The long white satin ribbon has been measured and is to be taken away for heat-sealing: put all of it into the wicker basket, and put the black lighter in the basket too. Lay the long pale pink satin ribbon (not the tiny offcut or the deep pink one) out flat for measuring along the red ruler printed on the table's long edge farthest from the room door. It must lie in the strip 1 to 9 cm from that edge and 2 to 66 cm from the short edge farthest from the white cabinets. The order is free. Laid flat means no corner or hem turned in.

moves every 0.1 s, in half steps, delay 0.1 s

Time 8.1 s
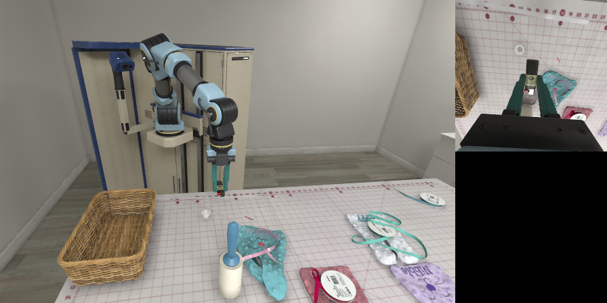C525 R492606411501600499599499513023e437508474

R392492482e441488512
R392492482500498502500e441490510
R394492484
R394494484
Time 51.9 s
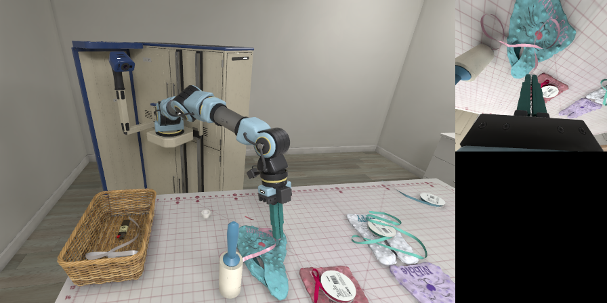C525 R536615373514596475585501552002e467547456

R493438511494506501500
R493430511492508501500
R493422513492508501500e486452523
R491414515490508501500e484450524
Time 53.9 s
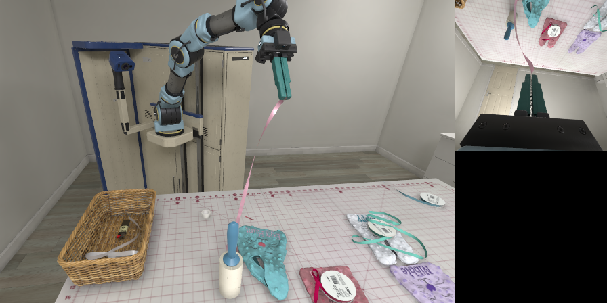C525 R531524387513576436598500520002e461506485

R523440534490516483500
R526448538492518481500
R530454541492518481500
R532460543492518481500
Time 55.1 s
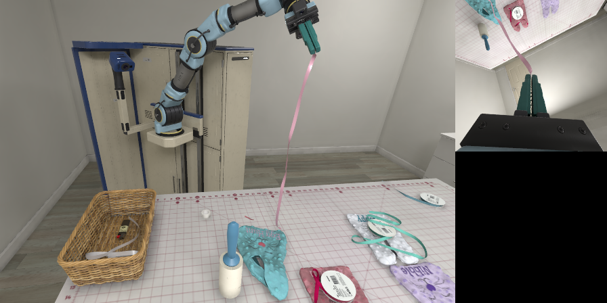C525 R554501415516560422587454483002e472500504

R545498548500516474500
R543500546500516476500
R543500546500516476500
R540500544500514476500
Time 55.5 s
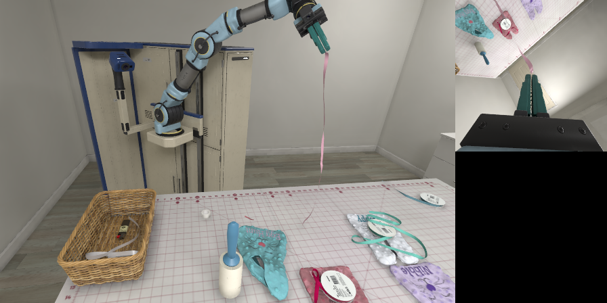C525 R563501425517557420574439472002e477501509

R534500539500512478500
R531500535502512480500
R529500531500510482500
R525502528500508484500e518508504
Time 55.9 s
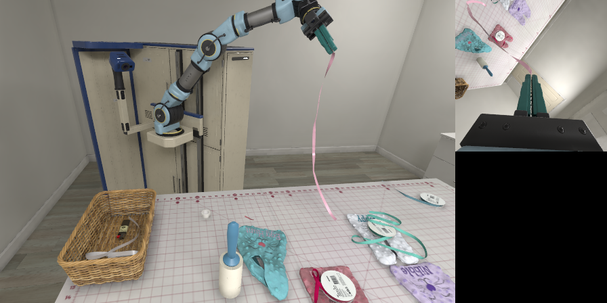C525 R572501434518555418559428464002e483503513

R520498524501508486500e516512500
R516500517501508490500e516512500
R514500517499506492500e512508501
R507498511499504494500e506506499
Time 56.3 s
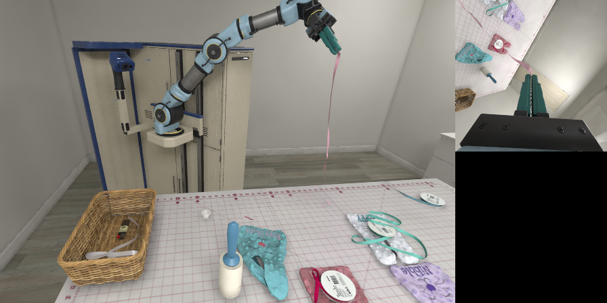C525 R577502440518554418549422461002e487505514

R505498506500502496500e506506499
R502500504e504504500
hold
hold
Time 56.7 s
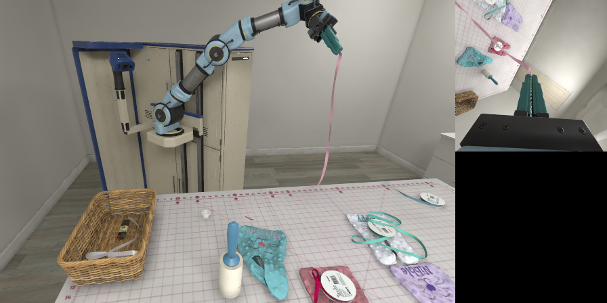C525 R579502442518553417546421460002e488507514

hold
hold
hold
R496498498
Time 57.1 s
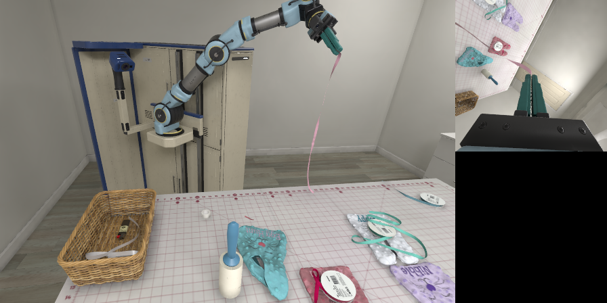C525 R579502442518553417546421460002e488507514

hold
hold
hold
hold
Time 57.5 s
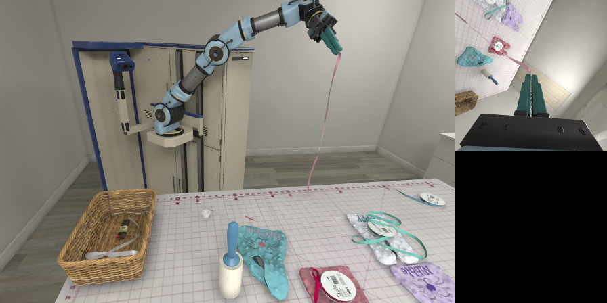C525 R578502441518553417546421460002e487506514

hold
hold
hold
hold
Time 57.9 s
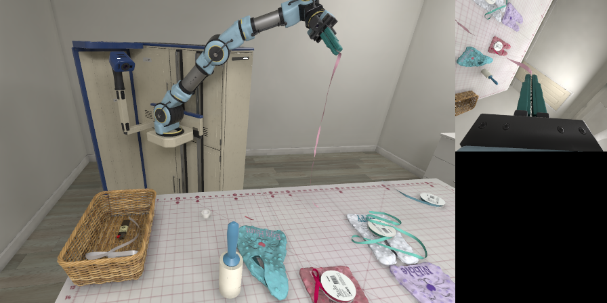C525 R578502441518553417546421460002e487506514

hold
hold
hold
hold
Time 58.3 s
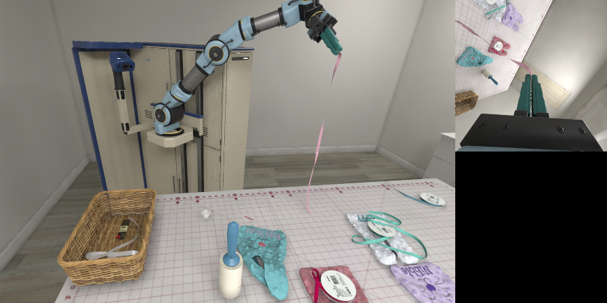C525 R578502441518553417546421460002e487506514

hold
hold
hold
hold
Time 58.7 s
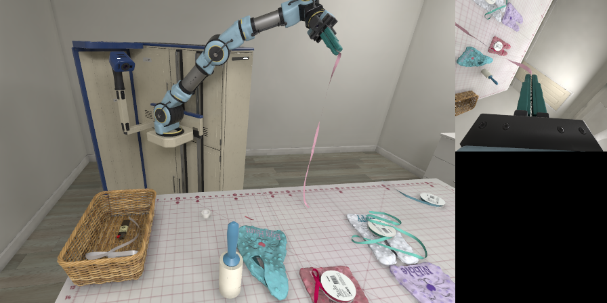C525 R578502441518553417546421460002e487506514

hold
hold
hold
hold
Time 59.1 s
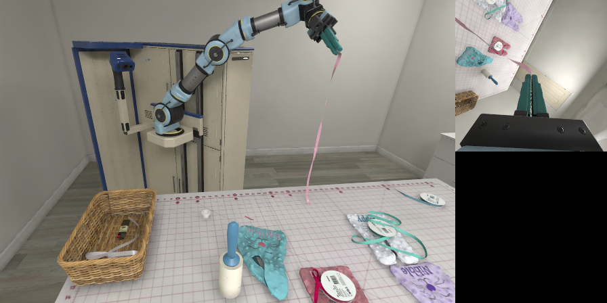C525 R578502441518553417546421460002e487506514

hold
hold
hold
hold
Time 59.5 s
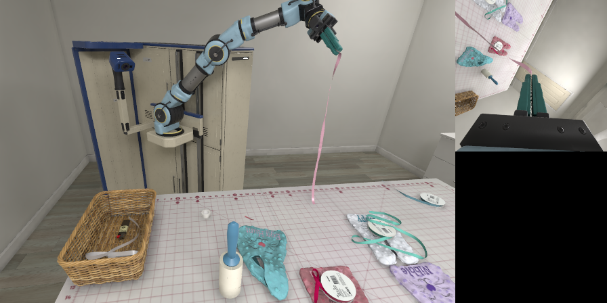C525 R578502441518553417546421460002e487506514

hold
hold
hold
hold
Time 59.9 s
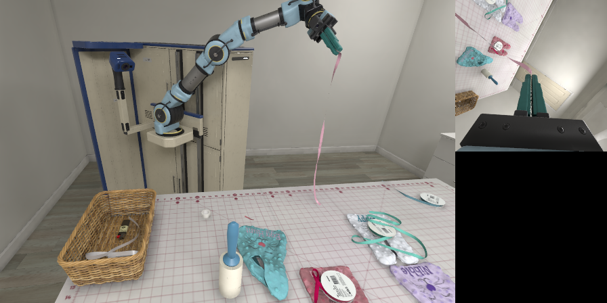C525 R578502441518553417546421460002e487506514

hold
hold
hold
hold
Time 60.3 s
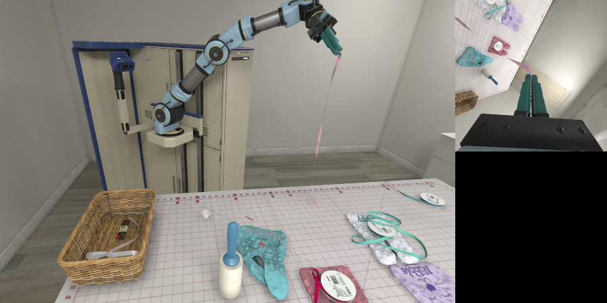C525 R578502441518553417546421460002e487506514

hold
hold
hold
hold
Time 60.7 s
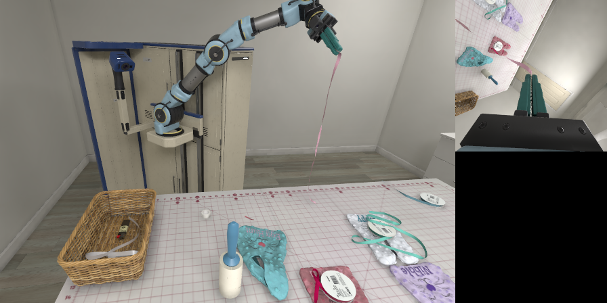C525 R578502441518553417546421460002e487506514

hold
hold
hold
hold
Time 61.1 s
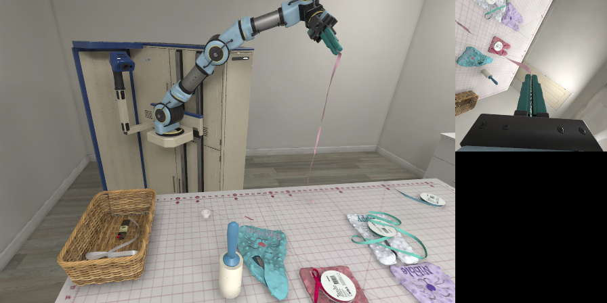C525 R578502441518553417546421460002e487506514

hold
hold
hold
hold
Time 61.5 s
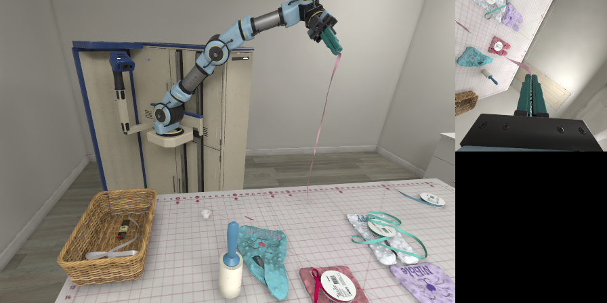C525 R578502441518553417546421460002e487506514

hold
hold
hold
hold
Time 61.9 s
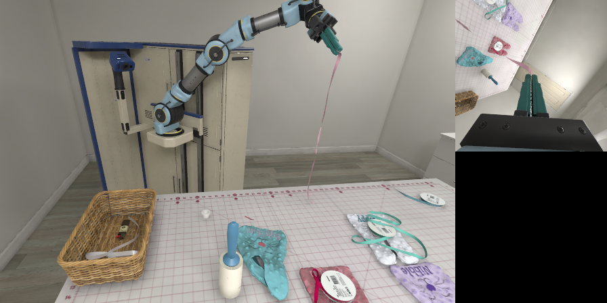C525 R578502441518553417546421460002e487506514

hold
hold
hold
hold
